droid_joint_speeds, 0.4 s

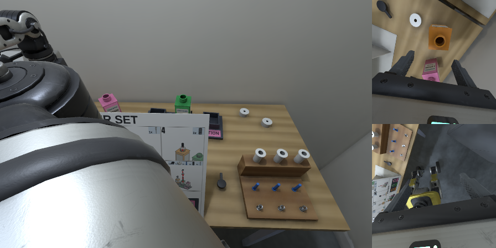R joints 124 51 -81 125 -52 104 -99, 276 -170 404, 0 0 -100, 0 -100 0, 110. L joints 90 132 -97 87 -89 84 -73, 55 672 170, 0 -1 -100, 47 88 -1, 84. Torso joints 480. Base. Head 52 49. Camera 88 61 530, 41 52 -75, 78 -62 0

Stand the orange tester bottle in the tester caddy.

[-0.03, 0.01, 0.02, 0.02, -0.02, 0.00, 0.01, 0.00, 0.11, -0.02, -0.21, -0.28, -0.02, -0.13, 0.12, 0.23, 0.007, 0.000, 0.000, 0.000, 0.00, 0.00]
